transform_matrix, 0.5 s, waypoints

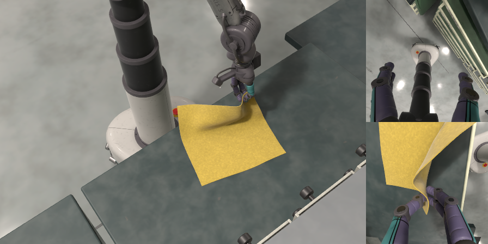R 351 -327 964, 8 -9 -99, -70 70 -12, 0, tips 0 -4 98, 8 4 99, -8 2 97. L 276 -9 1087, 0 0 -100, 0 -100 0, 83, tips 0 50 96, 8 -49 97, -8 -49 97. Camera 372 -890 1692, -16 55 -82, 98 17 -8
right matrix: -0.709 -0.700 0.084 0.351 -0.705 0.704 -0.088 -0.327 0.003 -0.121 -0.993 0.964; gripper: 0.000; thumb: 0.000 -0.004 0.098; index: 0.008 0.004 0.099; middle: -0.008 0.002 0.097
left matrix: 1.000 0.000 0.000 0.276 0.000 -1.000 0.000 -0.009 0.000 0.000 -1.000 1.087; gripper: 0.083; thumb: 0.000 0.050 0.096; index: 0.008 -0.049 0.097; middle: -0.008 -0.049 0.097

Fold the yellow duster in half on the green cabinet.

right matrix: -0.709 -0.704 -0.037 0.393 -0.705 0.708 0.034 -0.369 0.002 0.050 -0.999 0.951; thumb: 0.000 0.007 0.092; index: 0.008 -0.005 0.095; middle: -0.008 -0.004 0.094
left matrix: 1.000 0.000 0.000 0.275 0.000 -1.000 0.000 -0.009 0.000 0.000 -1.000 1.087
